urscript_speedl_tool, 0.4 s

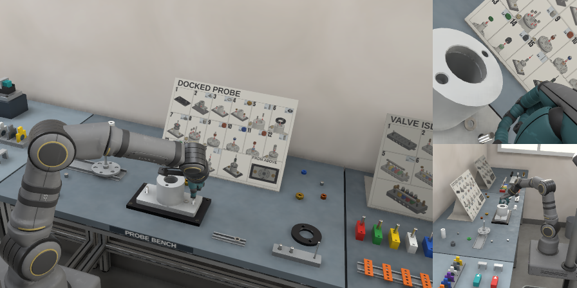R 3 685 930, 1 100 0, 24 0 97, 0, tips 15 34 91, 16 43 92, 6 37 62. Base. Camera 1592, 5 48 87, 100 -9 0

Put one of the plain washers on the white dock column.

speedl(in_tool([0.032, 0.006, 0.018, 0.00, 0.26, -0.07]), a=5)
rq_move(235)
set_thumb([-0.001, -0.032, 0.003])
set_index([-0.002, 0.032, 0.000])
set_middle([-0.002, 0.000, -0.002])
set_base([0.000, 0.000, 0.000])
